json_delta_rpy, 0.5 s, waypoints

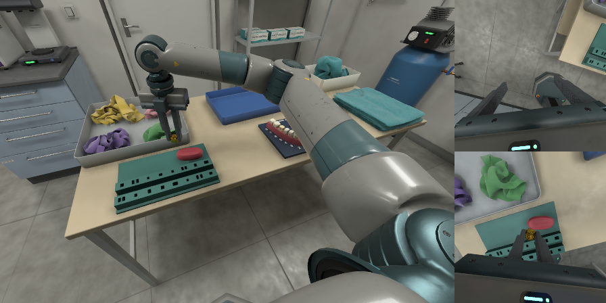R 641 -102 122, 1 0 -100, -52 -85 -1, 25. L 440 422 264, 0 0 -100, 33 -94 0, 128. Base. Head -28 44. Camera 128 -36 518, 64 -34 -69, -46 -89 0

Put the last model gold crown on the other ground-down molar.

{"right": {"position": {"x": -33.0, "y": -218.1, "z": -1.9}, "rotation": {"roll": -0.1, "pitch": 0.3, "yaw": 18.4}, "grip": 0.00}, "left": {"position": {"x": -0.1, "y": 0.5, "z": -0.1}}, "head": {"pan": 0.1, "tilt": 0.0}}
